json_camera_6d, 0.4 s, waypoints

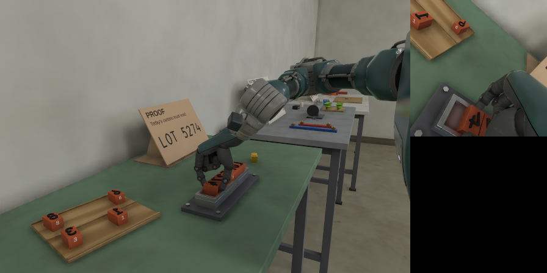R 19 107 670, 0 97 25, -88 -12 46, 19, tips 16 23 124, 16 70 125, 7 45 63, -10 43 56, -22 41 51. Camera 1227, -1 -97 -25
{"arm": {"position": [0.019, 0.107, 0.670], "rotation": [-0.479, 0.221, -0.850, -0.878, -0.120, 0.464], "gripper": 0.019, "thumb": [0.016, 0.023, 0.124], "index": [0.016, 0.070, 0.125], "middle": [0.007, 0.045, 0.063], "ring": [-0.010, 0.043, 0.056], "little": [-0.022, 0.041, 0.051]}}

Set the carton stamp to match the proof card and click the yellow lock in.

{"arm": {"position": [0.019, 0.107, 0.670], "rotation": [-0.480, 0.221, -0.849, -0.877, -0.119, 0.465], "gripper": 0.023, "thumb": [0.016, 0.020, 0.124], "index": [0.016, 0.073, 0.125], "middle": [0.007, 0.045, 0.063], "ring": [-0.010, 0.043, 0.056], "little": [-0.021, 0.041, 0.052]}}
